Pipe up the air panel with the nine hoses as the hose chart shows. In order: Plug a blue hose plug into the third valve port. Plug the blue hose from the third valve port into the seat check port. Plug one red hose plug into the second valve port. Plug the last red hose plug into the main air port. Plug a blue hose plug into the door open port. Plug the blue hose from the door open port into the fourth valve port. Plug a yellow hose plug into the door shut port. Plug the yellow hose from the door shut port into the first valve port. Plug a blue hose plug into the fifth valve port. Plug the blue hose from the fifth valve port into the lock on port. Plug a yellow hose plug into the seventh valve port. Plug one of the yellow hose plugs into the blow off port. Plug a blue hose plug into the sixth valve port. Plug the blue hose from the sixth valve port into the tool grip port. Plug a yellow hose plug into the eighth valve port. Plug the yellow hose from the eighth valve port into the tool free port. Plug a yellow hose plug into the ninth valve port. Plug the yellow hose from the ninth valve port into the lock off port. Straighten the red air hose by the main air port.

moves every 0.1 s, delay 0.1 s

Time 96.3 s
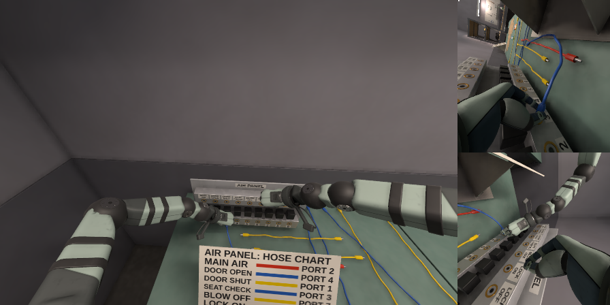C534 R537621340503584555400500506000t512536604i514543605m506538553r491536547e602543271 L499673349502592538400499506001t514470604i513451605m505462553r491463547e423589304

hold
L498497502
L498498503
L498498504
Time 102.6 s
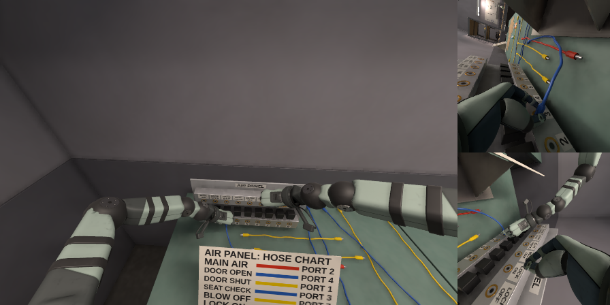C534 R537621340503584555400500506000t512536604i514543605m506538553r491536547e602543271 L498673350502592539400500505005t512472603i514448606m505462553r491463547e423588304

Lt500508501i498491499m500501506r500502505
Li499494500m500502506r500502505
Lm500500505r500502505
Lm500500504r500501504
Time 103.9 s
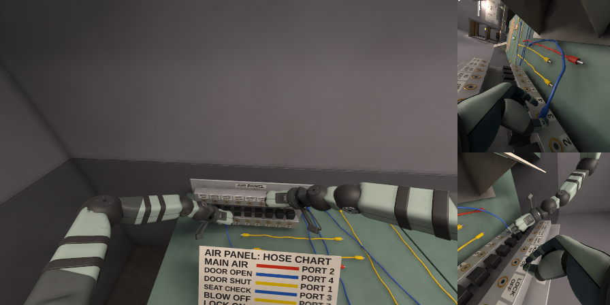C534 R544625340505586551401499512004t513527604i514552605m506536558r491534553e606545268 L498668347502592539400500505016t512481604i513440606m505464562r491466555e420585303

R530515498496508501500 L499480492
R529515498496508501500t500498500 L498480492500500500500
R528515498496508501500 L496480493
R526516498496508501500 L494480493
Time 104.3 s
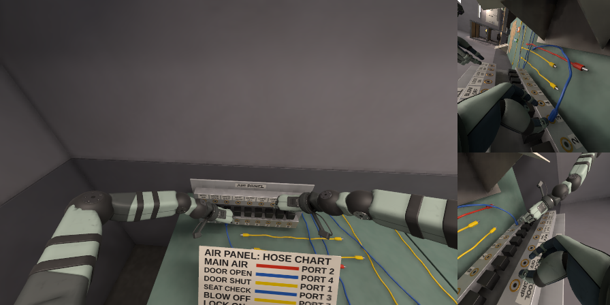C534 R555631340509588546402498522014t513520605i513559605m506536562r491534555e610548266 L498661345502592539400500506016t512481604i513440606m505464562r491466555e417580302

R524516497496508502500 L493480494e490492495
R523515497496508501500e508512497 L492481494
R522515498496508501500 L491481495
R520516498495508501500 L491481495
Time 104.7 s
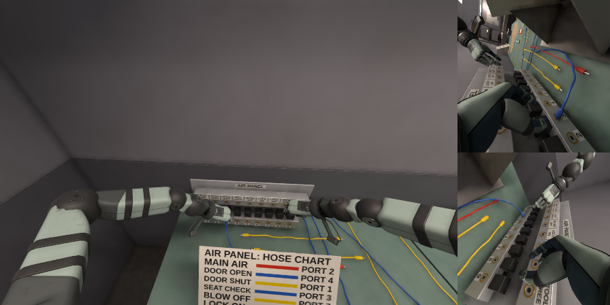C534 R566638339512591539406498533015t513520605i513559605m506536562r491534555e614553264 L495653342502592539400500506016t512481604i513440606m505464562r491466555e413577300

R520516497495509501500 L491480497
R520517496495510502500 L490480498
R521516495495510502500 L491480498
R520517493495510501500 L491480499501500500500
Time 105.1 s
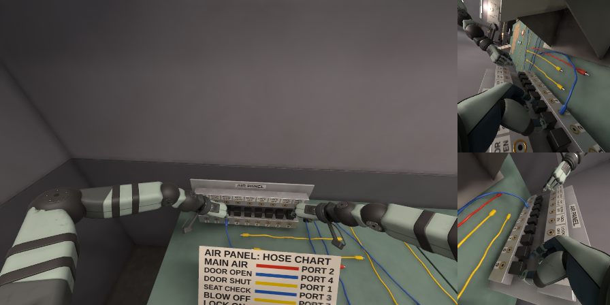C534 R576646338514594530412499547015t513520605i513559605m506536562r491534555e616558263 L491644341502592539400500506016t512481604i513440606m505464562r491466555e408570296

R519517493495510501500 L491481499502501500500
R519518492495510502500 L490481499502501500500
R518518492495509502500 L490481500502501500500
R516518492495509501500 L490481500502501499500
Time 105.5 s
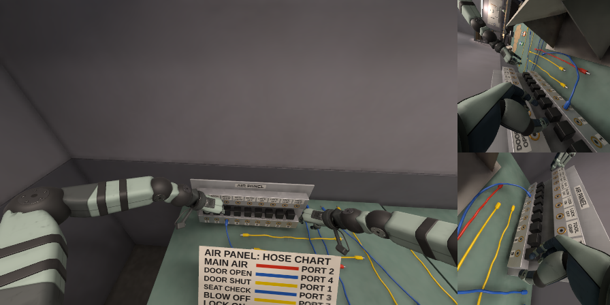C534 R584653336516596521418501558015t513520605i513559605m506536562r491534555e617560262 L488637341502591541400499507016t512481604i513440606m505464562r491466555e405567294

R514518491495510501500 L490481500503500499500
R512518491495510501500 L489481500502500500500
R509519491495510501500 L489481500502501500500
R507520491495510502500 L489482500502501500500e492498492
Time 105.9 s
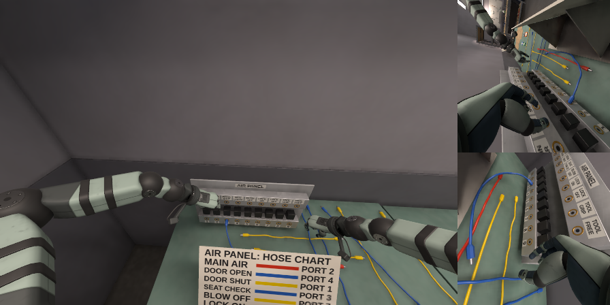C534 R591662332516598510429504570015t513520605i513559605m506536562r491534555e618565263 L483628342503590544400500507016t512481604i513440606m505464562r491466555e400563289

R503520490495509502500 L489483500502501500500
R500521489496509501500 L488482500502500500500
R495522486496508501500 L487482500502500500500
R492522483496508501500 L487483500502501499500
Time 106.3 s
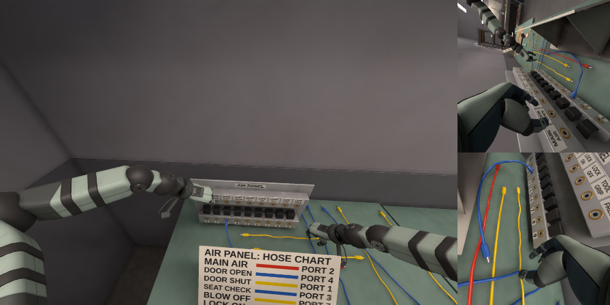C534 R592671327515599501439508579015t513520605i513559605m506536562r491534555e618569264 L478620342504588547400500508016t512481604i513440606m505464562r491466555e396562284

R491520484497507501500e500513503 L489485500502501499500
R491517485497506501500 L491487500502500500500
R493513488498504501500 L494490499
R494509491499503501500 L495493500501500500500
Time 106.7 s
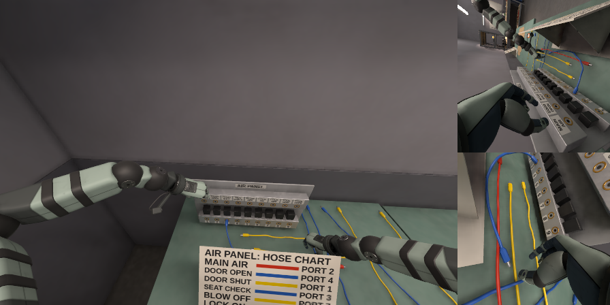C534 R589679322513599495446511583015t513520605i513559605m506536562r491534555e619574265 L475616343505587549400500509016t512481604i513440606m505464562r491466555e394561282

R496505495499501500500 L497496500
hold
R500499499500500500500
hold
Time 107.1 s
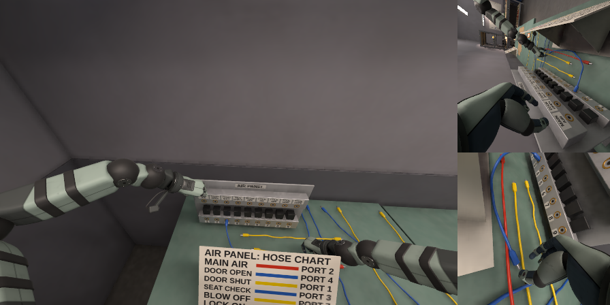C534 R587682319513599493447512584015t513520605i513559605m506536562r491534555e618575266 L473614343505586550400500509016t512481604i513440606m505464562r491466555e394561281

hold
R499500499
R498500498
R497500497500501500500
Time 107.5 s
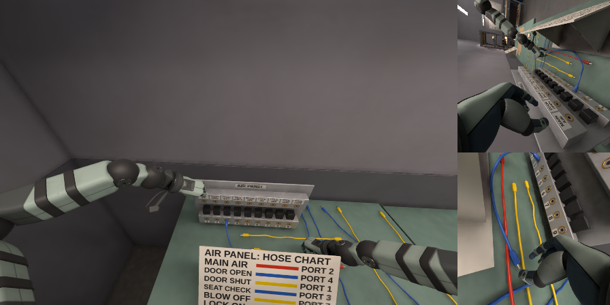C534 R587682319512599493448512584015t513520605i513559605m506536562r491534555e618575266 L473614343505586550400500509016t512481604i513440606m505464562r491466555e394561281

R496500497500502500500
R496501496501502500500
R495501496501502500500
R496502496
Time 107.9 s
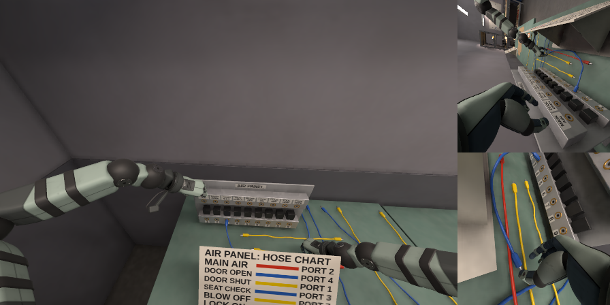C534 R585683318512599494450511586015t513520605i513559605m506536562r491534555e618575265 L473614343505587550400500509016t512481604i513440606m505464562r491466555e394561281

R496502497501502501500
R497503497501503501500
R497503497
R497503498500501500500
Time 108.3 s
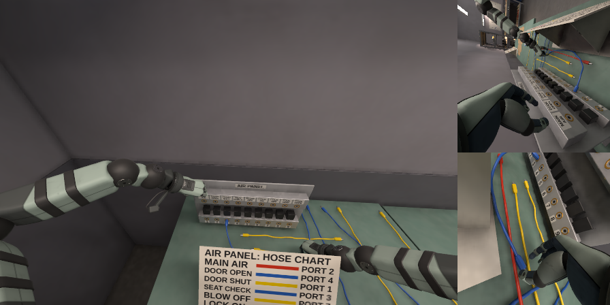C534 R584684317511599494453510587015t513520605i513559605m506536562r491534555e618576265 L473614343505587550400500509016t512481604i513440606m505464562r491466555e394561281

R497503498500501500500
R498504498
R498505498
R499505499
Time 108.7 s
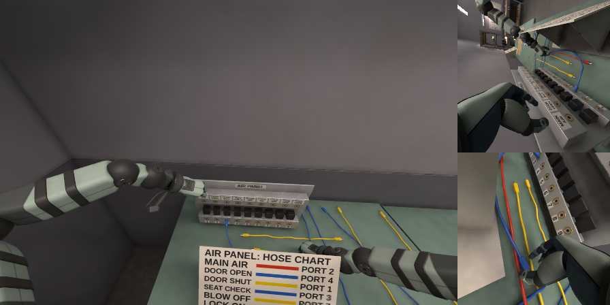C534 R583686317511599494453510588015t513520605i513559605m506536562r491534555e618578266 L473614343505587550400500509016t512481604i513440606m505464562r491466555e394561281

R499504499
R499503499
R499502499
R500501499
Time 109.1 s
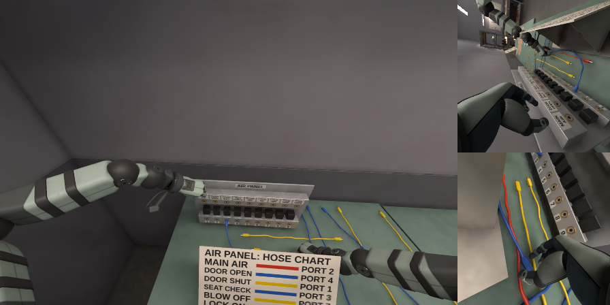C534 R583688317511599494453511588015t513519605i513559605m506536562r491534555e617579267 L473614343505587550400500509016t512481604i513440606m505464562r491466555e394561281

hold
hold
hold
Rt500504500i500498500
Rt500506500i500495500
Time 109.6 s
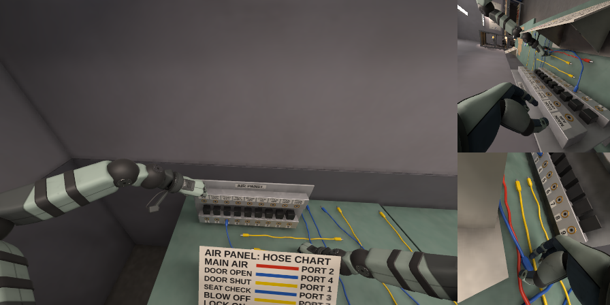C534 R583688317511599494453510588015t513519605i513559605m506536562r491534555e617579268 L473614343505586550400500509016t512481604i513440606m505464562r491466555e394561281

hold
Rt500505500i500495500
Rt500505500i500495500
Rt500505500i500495500
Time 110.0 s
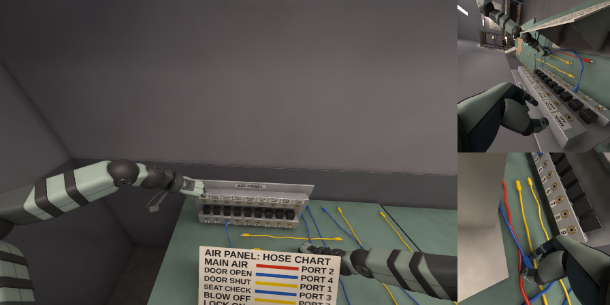C534 R583688317511599494453510588008t512524605i513554605m506536562r491534555e617579268 L473614343505587550400500509016t512481604i513440606m505464562r491466555e394561281

Rt500505500i500495500
Rt500502499i500498499
Rt500507498i501493498m500500499
Rt501511496i502489496m500500497r500500497
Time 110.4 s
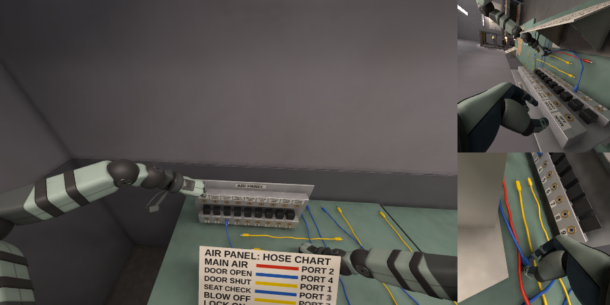C534 R583688317511599494453510588003t512528605i513551606m506536562r491534555e617579268 L473614343505586550400500509016t512481604i513440606m505464562r491466555e394561281

Ri502489497
Rt501511497m500500497
Rm500500497r500500498
Rr500500498
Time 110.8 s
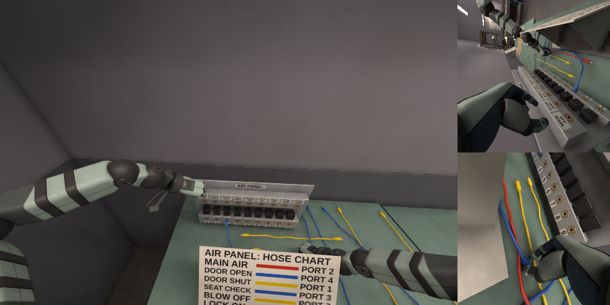C534 R583688317511599494453510588001t512529604i514549606m506536559r491534552e617579268 L473614343505586550400500509016t512481604i513440606m505464562r491466555e394561281

Rm500500497r500500498
hold
Rm500500497r500501498
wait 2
Rt501506498i501494498
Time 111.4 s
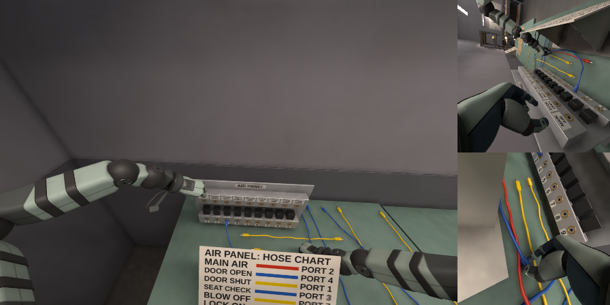C534 R583688317511599494453510588001t512529605i514549606m506536555r491535549e617579268 L473614343505586550400500509016t512481604i513440606m505464562r491466555e394561281

Rt500501500i500499500m500500501r500499501
Rt500499500i500501500
hold
Rt500499500i500501500
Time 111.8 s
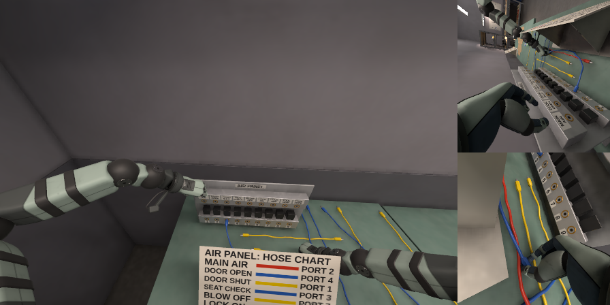C534 R583688317511599494453510588003t513527605i513551606m506536555r491534550e617579267 L473614343505587550400500509016t512481604i513440606m505464562r491466555e394561281

Ri500501500
Rt500496500i500504500
Rt500495499i499505499m500500502r500500502
Rt500495499i499504499m500499503r500500504
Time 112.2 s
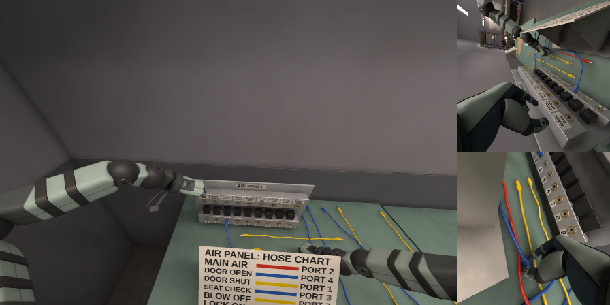C534 R583688317511599494453510588008t513525605i513554606m506536556r491534550e617579268 L473614343505587550400500509016t512481604i513440606m505464562r491466555e394561281

Rt500497500i499501500m500498503r500500504
Rt500500501m500499503r500500503
Rt500501500r500500502
Rt500501500m500500502
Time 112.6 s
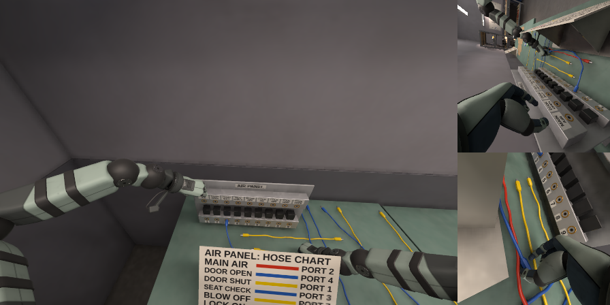C534 R583688317511599494453510588010t512523605i513555606m506535559r491534554e617579267 L473614343505587550400500509016t512481604i513440606m505464562r491466555e394561281

hold
Rm500501501
Rm499501501
R500500499501500500500
R500500498502500501500m500501501
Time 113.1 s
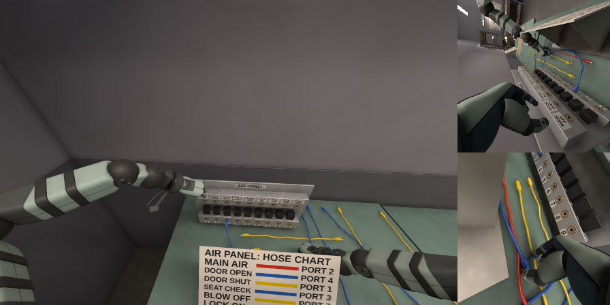C534 R583688317511599494453510588009t512523604i513555606m506535561r491534555e617579267 L473614343505586550400500509016t512481604i513440606m505464562r491466555e394561281

R500500498502500501500m500501501
R500501498503500501500m500501501
R500501498503500501500
R500501498503500502500m500500501
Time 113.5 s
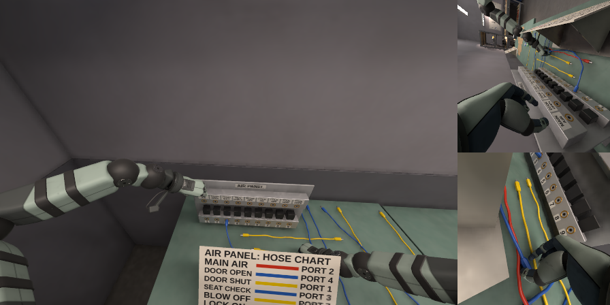C534 R583688317510599497453507588010t512523604i513555606m505536562r491534555e618580266 L473614343505586550400500509016t512481604i513440606m505464562r491466555e394561281

hold
R500501499501500501500
hold
R500499499
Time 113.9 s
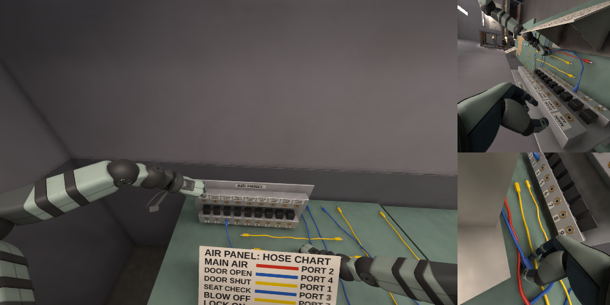C534 R583689316508600500453504588010t512523604i513555606m505536562r491534555e618581265 L473614343505586550400500509016t512481604i513440606m505464562r491466555e394561281

hold
hold
hold
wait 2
R499499499500500499500t500501500i500498500
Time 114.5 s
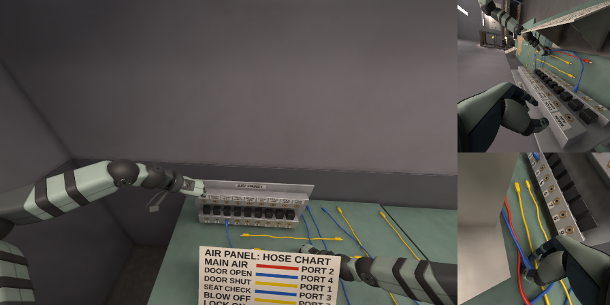C534 R583689316508600500453504588010t512523604i513555606m505536562r491534555e619581265 L473614343505587550400500509016t512481604i513440606m505464562r491466555e394561281

Rt500504500i500494500
Rt500505500i501494500
R500500499i501493500
Rt501501500i501494500
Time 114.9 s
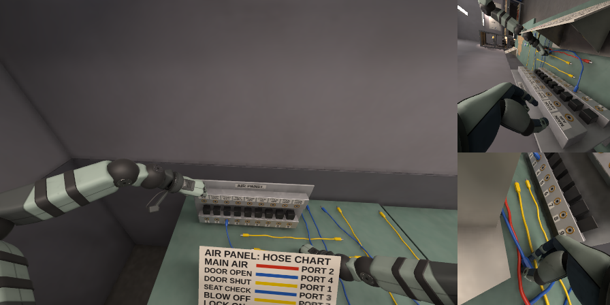C534 R583689316508600500453504588005t512526605i513551606m505536562r491534555e618581265 L473614343505587550400500509016t512481604i513440606m505464562r491466555e394561281

Rt501505499i501493498m500500499
R500500499499500500500t501511497i502488496m500500497r500500498
Rt501512497i502488496
Rm500500497r500500497
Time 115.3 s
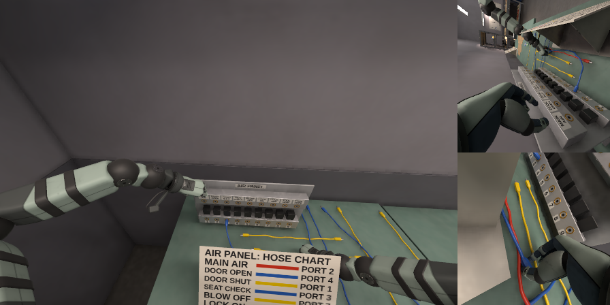C534 R583689316508600499453505588003t513526605i513548606m505536561r491534554e618581266 L473614343505586550400500509016t512481604i513440606m505464562r491466555e394561281

Rm500500497
Rr500500498
Rt501512497m500500497r500500498
hold
